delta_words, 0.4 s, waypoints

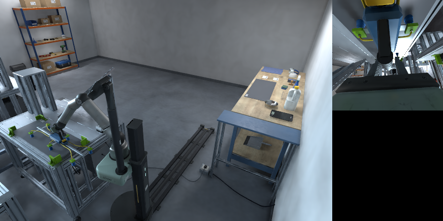R -1004 1056 1443, -62 67 40, -54 0 -84, 42. Base. Camera 1144, 0 50 86, 100 0 0

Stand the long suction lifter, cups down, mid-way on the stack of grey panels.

R right 0 close 42 B500500500
